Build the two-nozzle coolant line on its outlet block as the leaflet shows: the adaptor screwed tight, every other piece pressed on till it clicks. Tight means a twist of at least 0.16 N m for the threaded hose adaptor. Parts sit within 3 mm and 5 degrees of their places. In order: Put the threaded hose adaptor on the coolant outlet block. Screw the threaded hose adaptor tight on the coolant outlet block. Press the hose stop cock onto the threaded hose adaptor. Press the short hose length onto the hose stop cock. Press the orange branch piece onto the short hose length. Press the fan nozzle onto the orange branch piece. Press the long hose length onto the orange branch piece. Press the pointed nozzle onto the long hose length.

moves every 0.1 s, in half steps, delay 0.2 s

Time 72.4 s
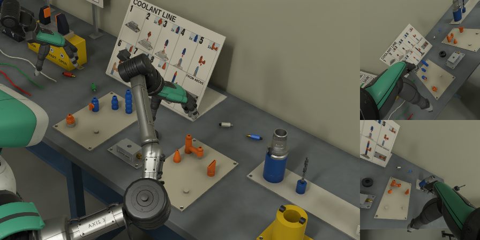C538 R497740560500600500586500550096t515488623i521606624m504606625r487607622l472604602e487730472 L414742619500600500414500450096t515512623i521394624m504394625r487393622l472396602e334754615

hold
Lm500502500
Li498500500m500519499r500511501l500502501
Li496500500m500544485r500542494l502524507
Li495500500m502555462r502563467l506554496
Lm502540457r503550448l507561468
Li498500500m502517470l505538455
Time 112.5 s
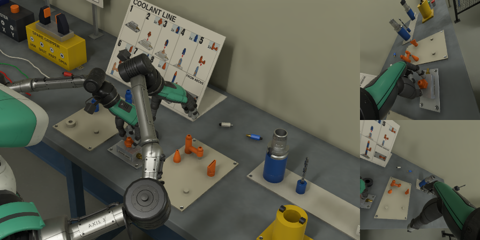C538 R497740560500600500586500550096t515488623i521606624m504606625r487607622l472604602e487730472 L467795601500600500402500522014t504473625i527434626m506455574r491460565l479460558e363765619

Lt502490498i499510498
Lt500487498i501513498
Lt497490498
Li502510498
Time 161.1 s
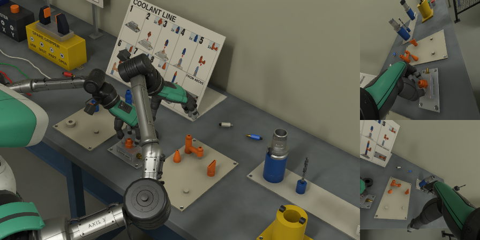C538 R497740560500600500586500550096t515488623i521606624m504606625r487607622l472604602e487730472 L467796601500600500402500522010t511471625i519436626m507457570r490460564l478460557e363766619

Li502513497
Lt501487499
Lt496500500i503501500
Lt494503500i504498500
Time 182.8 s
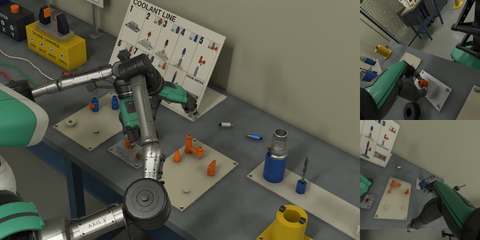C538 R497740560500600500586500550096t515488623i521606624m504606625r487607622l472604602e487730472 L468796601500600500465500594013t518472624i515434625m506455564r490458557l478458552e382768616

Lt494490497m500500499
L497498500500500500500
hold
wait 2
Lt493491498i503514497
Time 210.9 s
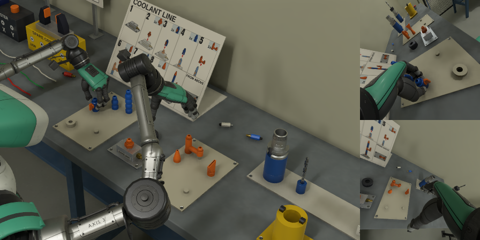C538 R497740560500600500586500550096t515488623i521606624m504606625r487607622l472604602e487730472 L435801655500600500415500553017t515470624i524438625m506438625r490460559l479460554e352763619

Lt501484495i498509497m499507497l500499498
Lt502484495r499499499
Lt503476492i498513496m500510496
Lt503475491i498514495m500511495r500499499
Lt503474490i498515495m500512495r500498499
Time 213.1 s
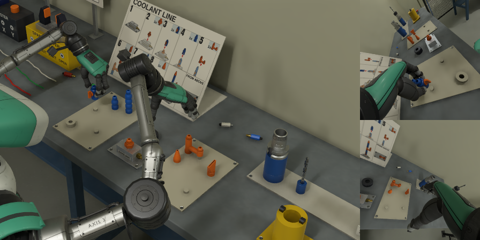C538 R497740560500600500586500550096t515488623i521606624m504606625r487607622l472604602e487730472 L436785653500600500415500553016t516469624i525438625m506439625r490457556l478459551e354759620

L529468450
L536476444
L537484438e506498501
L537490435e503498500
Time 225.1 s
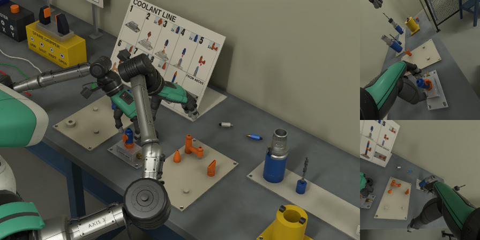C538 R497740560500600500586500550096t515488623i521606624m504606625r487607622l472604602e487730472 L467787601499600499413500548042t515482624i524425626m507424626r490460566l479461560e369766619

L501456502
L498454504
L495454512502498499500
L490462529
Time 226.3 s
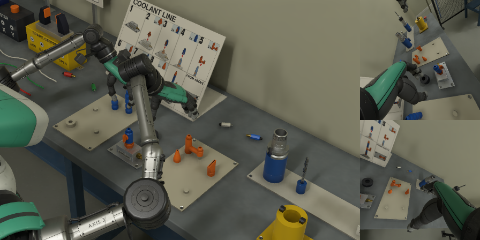C538 R497740560500600500586500550096t515488623i521606624m504606625r487607622l472604602e487730472 L460770623499600499410500544042t515482624i524425626m507424626r490460566l479461560e368760620

L478504576500494500500
L479506575
L479510572502496499500
L482514569503496500500
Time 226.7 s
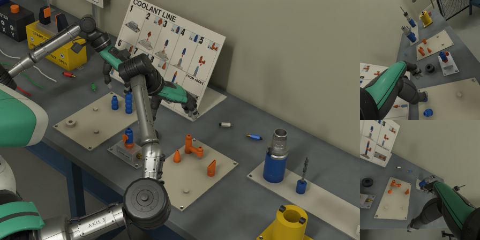C538 R497740560500600500586500550096t515488623i521606624m504606625r487607622l472604602e487730472 L456771639500600499408500540042t515482624i524425626m507424626r490460566l479461560e367758621

L481522565503494500500
L485532551
L486540540502496499500
L493544526500496500500
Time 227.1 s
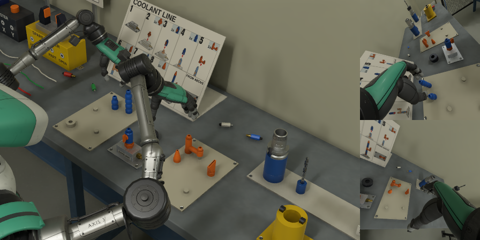C538 R497740560500600500586500550096t515488623i521606624m504606625r487607622l472604602e487730472 L452774652500600499407500537042t515482624i524425626m507424626r490460566l479461560e369757621

L496542514
L498538504503498500500
L498532501502498499500
L499522498500498500500
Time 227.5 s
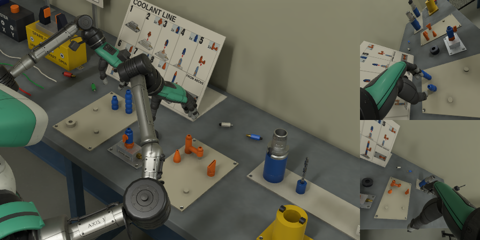C538 R497740560500600500586500550096t515488623i521606624m504606625r487607622l472604602e487730472 L451784658500600499406500535042t515482624i524425626m507424626r490460566l479461560e367761620

L502514499500498500500
L502506499
hold
hold
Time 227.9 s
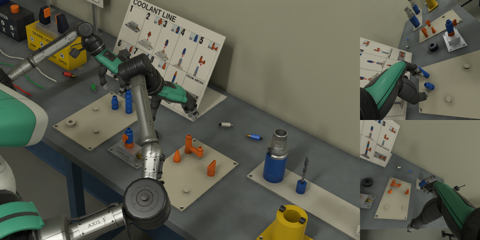C538 R497740560500600500586500550096t515488623i521606624m504606625r487607622l472604602e487730472 L450788658500600500406500534042t515482624i524425626m507424626r490460566l479461560e366762620

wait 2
L496498501500496500500
L494498502500492500500
L491498502500486500500
L491500502500478500500
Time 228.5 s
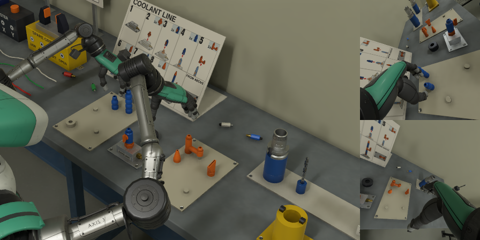C538 R497740560500600500586500550096t515488623i521606624m504606625r487607622l472604602e487730472 L450788658500600500405500532042t515482624i524425626m507424626r490460566l479461560e365762620

L494500502500472500500e464492501
L496500501500468500500
L497500500500466500500
L499502498500464500500
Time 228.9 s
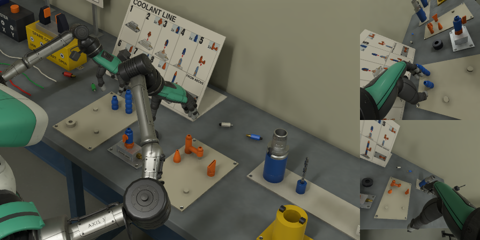C538 R497740560500600500586500550096t515488623i521606624m504606625r487607622l472604602e487730472 L449788659500600500402500518042t515482624i524425626m507424626r490460566l479461560e360761620

L502504499500462500500
L502506499500462500500
L502506499500462500500
L504506499500462500500
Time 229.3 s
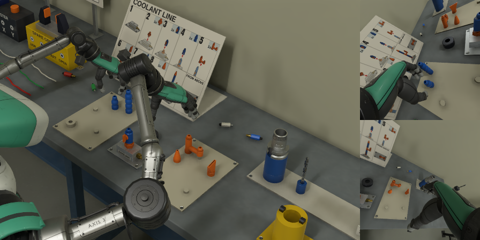C538 R497740560500600500586500550096t515488623i521606624m504606625r487607622l472604602e487730472 L449789659500600500400500492042t515482624i524425626m507424626r490460566l479461560e354760620

L504506499500462500500
L506506498500464500500
L506506498500464500500
L503508497500466500500
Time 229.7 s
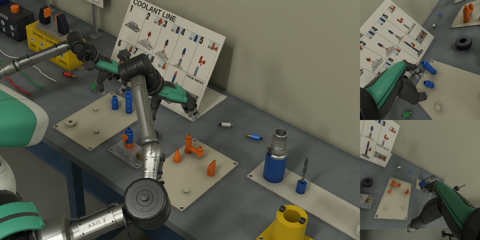C538 R497740560500600500586500550096t515488623i521606624m504606625r487607622l472604602e487730472 L450790659500600500406500465042t515482624i524425626m507424626r490460566l479461560e351759620

L503510497502470499500
L503510497500472500500
L503512497500476500500
L503512497500480500500
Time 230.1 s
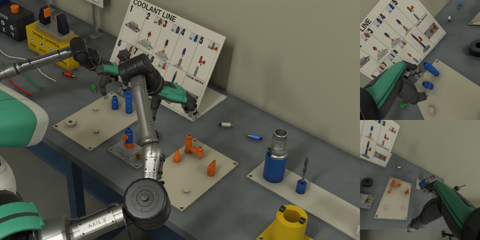C538 R497740560500600500586500550096t515488623i521606624m504606625r487607622l472604602e487730472 L451793658500600500419500441042t515482624i524425626m507424626r490460566l479461560e351760620

L502514499500484500500
L500516500501488502500
L500516500
L500514500
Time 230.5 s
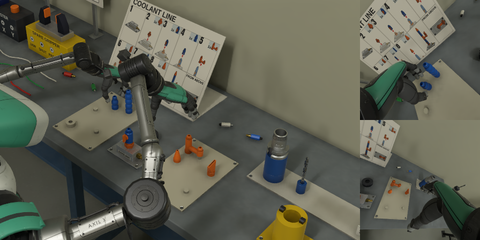C538 R497740560500600500586500550096t515488623i521606624m504606625r487607622l472604602e487730472 L451795658500600500429500430042t515482624i524425626m507424626r490460566l479461560e352761619

L500512500
L499512498
L499510498
L500508500
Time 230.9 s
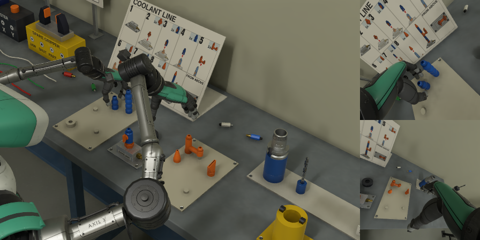C538 R497740560500600500586500550096t515488623i521606624m504606625r487607622l472604602e487730472 L451798658500600500430500429042t515482624i524425626m507424626r490460566l479461560e352762619

L500504500
hold
hold
hold
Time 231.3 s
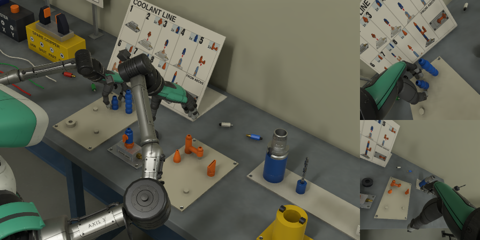C538 R497740560500600500586500550096t515488623i521606624m504606625r487607622l472604602e487730472 L451800658500600500429500429042t515482624i524425626m507424626r490460566l479461560e352762619

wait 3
L499500498t500499500i499502500m499501500
Lt501492499i499505499m499504499r500500499l500500499
Lt500498500i500503500m500503500r500501500l500499500
L500500500t500496500i500505500m500505500r500501500
Lt500498500i500504500m500505500r500500501
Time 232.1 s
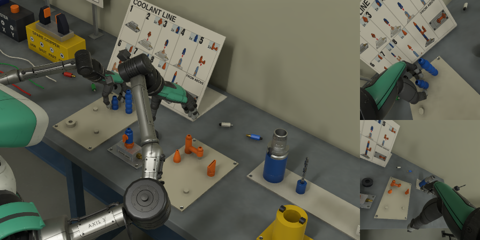C538 R497740560500600500586500550096t515488623i521606624m504606625r487607622l472604602e487730472 L451800658500600500429500429035t515478624i523428625m506427625r490460566l478461559e352762619

Lt500497500i500506500m500505500
Lt500497500i500505500m500505500l500501500
Lt500497500i500505500m500505500
Lt500497500i500506500m500505500
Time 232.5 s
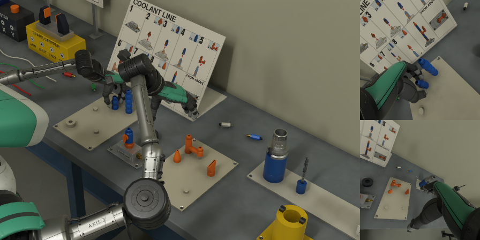C538 R497740560500600500586500550096t515488623i521606624m504606625r487607622l472604602e487730472 L451800658500600500429500429026t515475624i524435626m506433625r490460567l478461560e352762619

Lt500497500i500505500m500505500
Lt500497500i500506500m500505500
Lt500501501i500501500m500505500
Lt500492498i499505498m500503498r500500499
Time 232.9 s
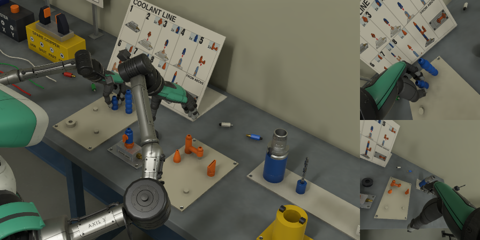C538 R497740560500600500586500550096t515488623i521606624m504606625r487607622l472604602e487730472 L451800658500600500429500429019t515473624i524440626m506439626r490460567l478461560e352762619

Lt502476492i498511495m500509495r500500497l501499498
Lt504465485i497516493m499514492l501499497
Lt503473490i498513495m499512494r500500497
Lt503474490i497514495r500500497l501500497
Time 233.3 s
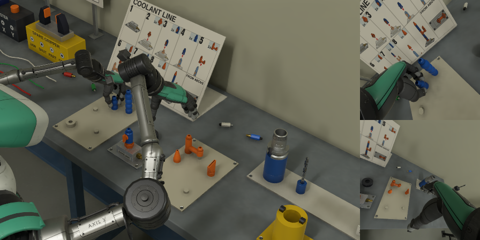C538 R497740560500600500586500550096t515488623i521606624m504606625r487607622l472604602e487730472 L451800658500600500429500429015t515471624i524441625m506440625r490460564l479461558e352762619

Lt503473490m500513494r500500497
Li497515494r500500497l500500498
Lt504472489r500500497l500500498
Lt504471488m499514493l500500498
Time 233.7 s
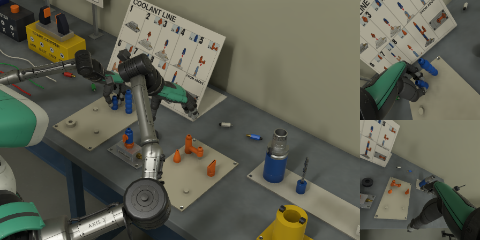C538 R497740560500600500586500550096t515488623i521606624m504606625r487607622l472604602e487730472 L451800658500600500429500429015t515470624i524441625m506440625r490460561l479460555e352762619

Lt504470488i496515494r500499497l500499498
Li496516493m498515492l500499498
Lt504469487
Lt505468486i497517493r499499499l500499499
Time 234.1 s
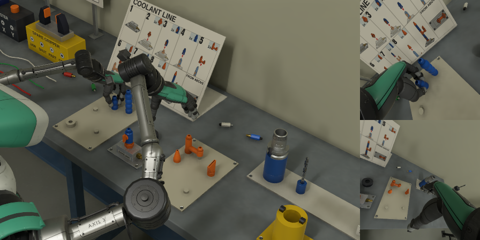C538 R497740560500600500586500550096t515488623i521606624m504606625r487607622l472604602e487730472 L451800658500600500429500429015t515470624i524441625m507440625r490460558l479460553e352762619

L500496500t505467486
L500490500t505467485i497518492m500516492r500499499l500499499
L499480498t505466485r500498499
L499472498
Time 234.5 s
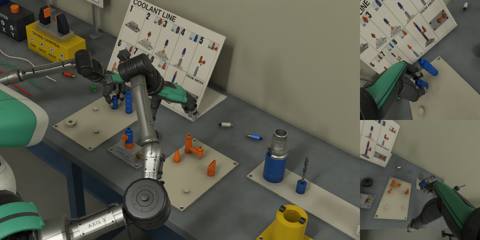C538 R497740560500600500586500550096t515488623i521606624m504606625r487607622l472604602e487730472 L451800658500600500429500429014t515470624i524441625m505440625r490459557l478459551e352762619

L497462500t505465484i496519492m501517492
L500456500
L500446500
L500442500m496518490e511484504
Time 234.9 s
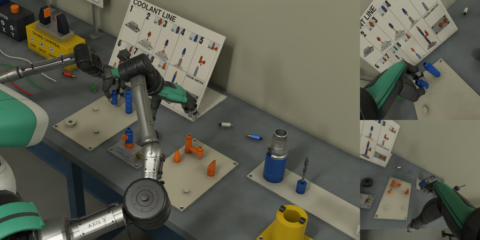C538 R497740560500600500586500550096t515488623i521606624m504606625r487607622l472604602e487730472 L451792658500600500429500429014t515470624i527443625m509440625r490457556l478458551e353761620

L500434500500508500500
L501432494500516500500t508464483i493517492
L506434476498524501500
L514440460500530500500
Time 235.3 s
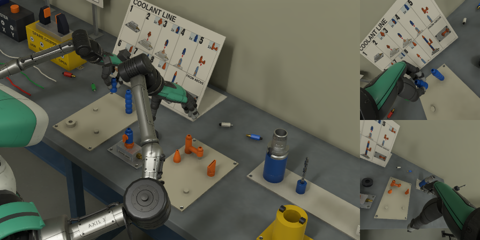C538 R497740560500600500586500550096t515488623i521606624m504606625r487607622l472604602e487730472 L451779658500600500426500433011t514468623i525444625m502440625r490457556l478458551e355758620

L518456441500534500500t505467484i497519491m503518490
L521472428500534500500
L523484421499534498500t503468485i496521490
L521492420497536500500t501471486i493518492m505518490
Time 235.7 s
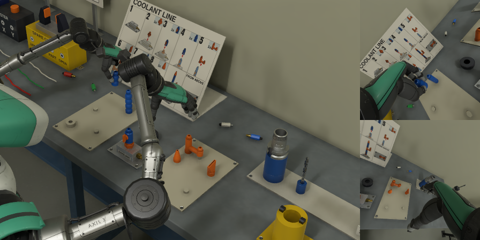C538 R497740560500600500586500550096t515488623i521606624m504606625r487607622l472604602e487730472 L454770646500600501412500452008t518465622i527444624m499441624r490457556l478458551e357757621

L521496420498536501500t501471486i491514495m506520491
L521498422500536500500
L522498424500534500500t504476488i495506498m499531486e516502500
L521500425500534500500i498508496m504534483
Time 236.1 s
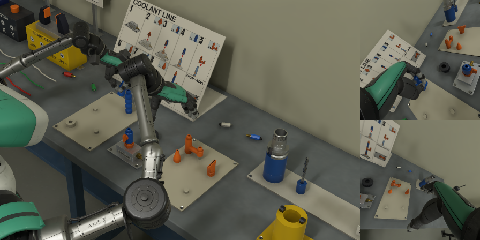C538 R497740560500600500586500550096t515488623i521606624m504606625r487607622l472604602e487730472 L458769631500600500404500473002t515458620i524452622m503430629r490457556l478458551e359758621

L519500426500532500500
L518504431497530500500t508476488i498506497m503532485
L519502435497528500500
L517502442500526500500t509476487i498505497m502535481
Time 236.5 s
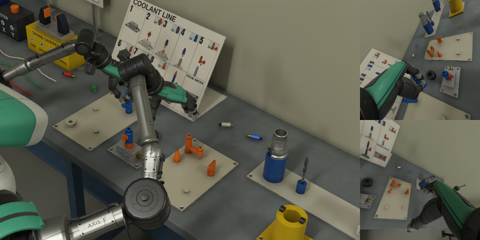C538 R497740560500600500586500550096t515488623i521606624m504606625r487607622l472604602e487730472 L463769616500600501400500497002t513458621i523453622m503430629r490457556l478458551e363759621

L515506449500524500500i498507496m505533483
L512510456500522500500m505531484
L508516470500518500500
L505520481497514500500t506477488i497507497m503532483
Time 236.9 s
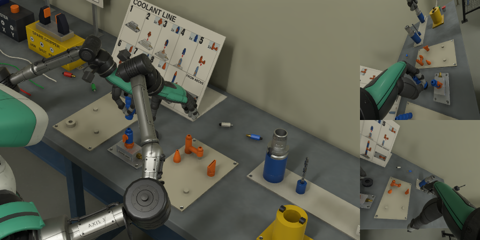C538 R497740560500600500586500550096t515488623i521606624m504606625r487607622l472604602e487730472 L466770604500600501401500516001t516458621i524451623m502431629r490457556l478458551e369761620

L502518490497508500500
L500512497500504500500i496506497m503531484
L500506500
Lt507477488i497504498
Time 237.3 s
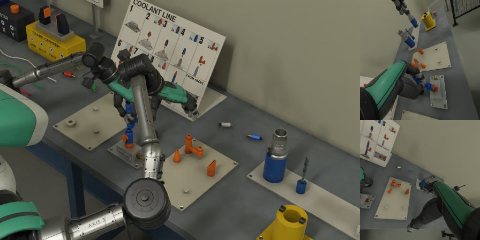C538 R497740560500600500586500550096t515488623i521606624m504606625r487607622l472604602e487730472 L467774600500600500403500525001t516457621i525452623m504430629r490457556l478458551e371763620

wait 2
Lt511477488
hold
Li499502499
hold
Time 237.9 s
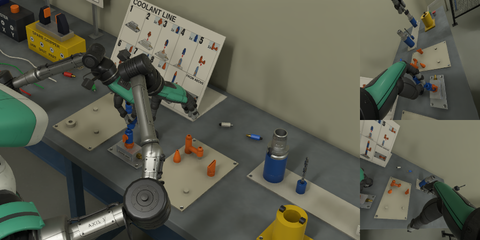C538 R497740560500600500586500550096t515488623i521606624m504606625r487607622l472604602e487730472 L467774600500600500403500525002t513457620i523453622m503428629r490457556l478458551e370763620

hold
L497500500499502496500t511481490i499500500m502532484
L494500499498502491500t511484492i499498501m502531485
L492500499498500486500t510485494m503528487
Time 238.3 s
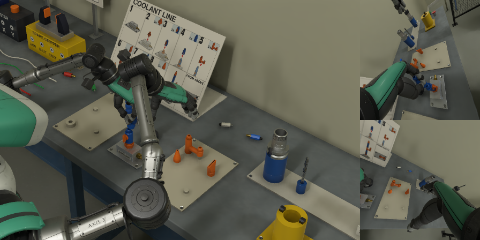C538 R497740560500600500586500550096t515488623i521606624m504606625r487607622l472604602e487730472 L467774600500600500403500525001t514457620i523452622m503429629r490457556l478458551e370763620

L489502499497500481500t500484493i496511495m508523491
L486502499496500477500t498486494i496512495
L486504499495500475500
L486504499495500475500i497508497
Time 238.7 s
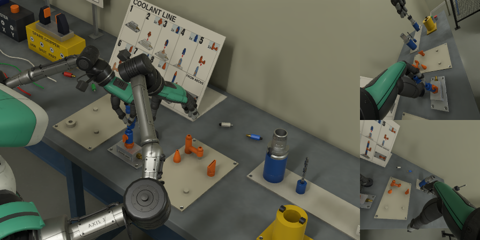C538 R497740560500600500586500550096t515488623i521606624m504606625r487607622l472604602e487730472 L466775600509600499404509526000t520455621i525447625m498434627r490457556l478458551e364764620

L486504499496500477500t504485493i497505498
L490502501499500483500i498503499
L494502499498500488500t506485493
L497500500
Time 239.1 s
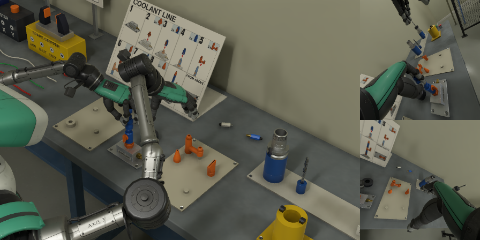C538 R497740560500600500586500550096t515488623i521606624m504606625r487607622l472604602e487730472 L464775600528596496407528525002t515457621i524452623m503428630r490457556l478458551e348762619

Lt507485493i498502499
Lt503486494
hold
Li499501499
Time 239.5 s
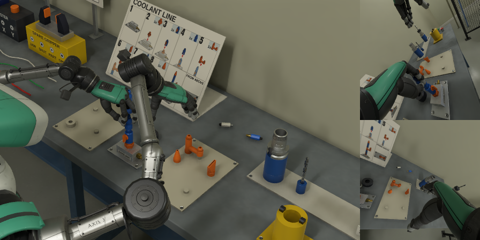C538 R497740560500600500586500550096t515488623i521606624m504606625r487607622l472604602e487730472 L463775600532595495408532525002t515457621i523452624m503428630r490457556l478458551e346761618

hold
Li500499500
Lm501530487
Lt505486494
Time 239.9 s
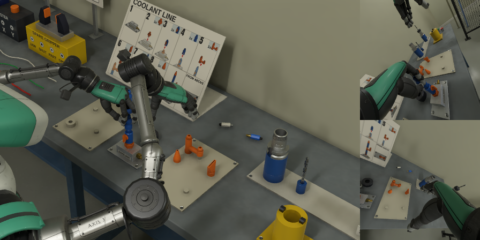C538 R497740560500600500586500550096t515488623i521606624m504606625r487607622l472604602e487730472 L463776600531595495408532525002t513457621i523453623m504428630r490457556l478458551e346761618

hold
Li499502499m506525489
L500502500t502490495i497507497m507522490
Lt501494497i498503498m506521491
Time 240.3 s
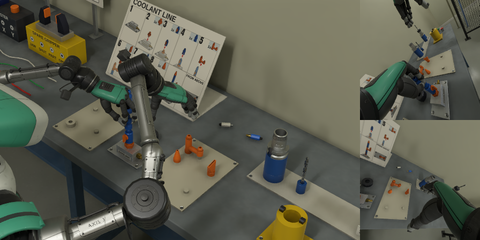C538 R497740560500600500586500550096t515488623i521606624m504606625r487607622l472604602e487730472 L463776600531595495408531525001t517457621i524450624m499432629r490457556l478458551e346761618

L500504500i499501500m502525490
L502504499t504491497i500497501
L502506499t503491497i500496502m501525490
L500504500t504491497i500497501m503525489
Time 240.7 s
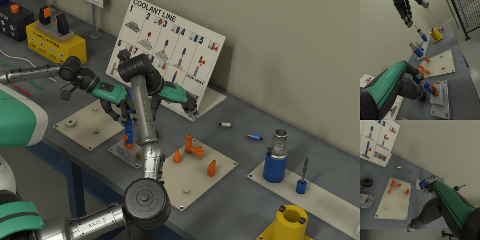C538 R497740560500600500586500550096t515488623i521606624m504606625r487607622l472604602e487730472 L463776600531595495408532525003t513459621i523454622m504429630r490457556l478458551e346761618

L500502500i500498501m503524490
L500502500t504490497m502525490
hold
L500504500
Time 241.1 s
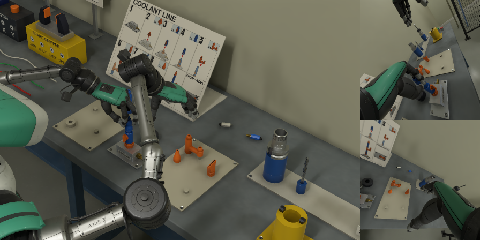C538 R497740560500600500586500550096t515488623i521606624m504606625r487607622l472604602e487730472 L464777600531595495408531525003t513459621i523454623m504429630r490457556l478458551e346761618

L500504500t504489495
L500504500
Lt504488495m503526489
L500502500i500497501
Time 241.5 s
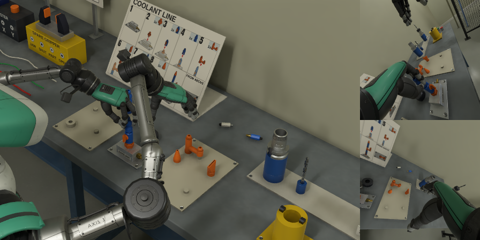C538 R497740560500600500586500550096t515488623i521606624m504606625r487607622l472604602e487730472 L463778600531595495408531525003t513459622i523453623m502429630r490457556l478458551e346761618

L500502500
L500504500
Lt506488495i501495502
L499504498t506491497i501493503m501525490
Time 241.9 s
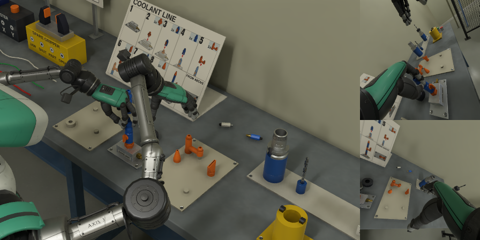C538 R497740560500600500586500550096t515488623i521606624m504606625r487607622l472604602e487730472 L464779600531595495408532525003t513459621i523454622m505429630r490457556l478458551e346761618

hold
L500504500t506490497m500526490
L500506500t506488495i501495502m500528488
Lt503486494i500496501m501529487
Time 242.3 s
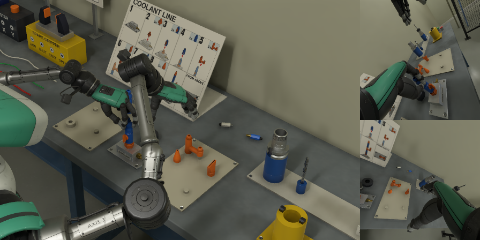C538 R497740560500600500586500550096t515488623i521606624m504606625r487607622l472604602e487730472 L463779600532595495408532525003t514459621i523453623m505428630r490457556l478458551e346761618

L500506500t504485494i500497501m502530487
L500508500i500498501
Lt504486494
L500510500500500500500i500497501
